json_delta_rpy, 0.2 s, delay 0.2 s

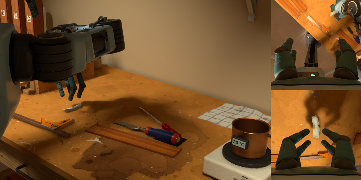R 587 -220 944, 0 0 -100, -74 -68 0, 31, tips 18 -23 131, 19 24 131, -19 24 132, -19 -23 131. L 470 -71 1258, 0 0 -100, 0 -100 0, 112, tips 19 66 131, 19 -66 131, -19 -66 131, -19 66 131. Camera -824 -377 1496, 93 -5 -36, -5 -100 1

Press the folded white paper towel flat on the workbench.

{"right": {"position": {"x": 14.4, "y": -0.7, "z": -12.7}, "rotation": {"roll": -0.2, "pitch": 0.1, "yaw": 3.1}}}
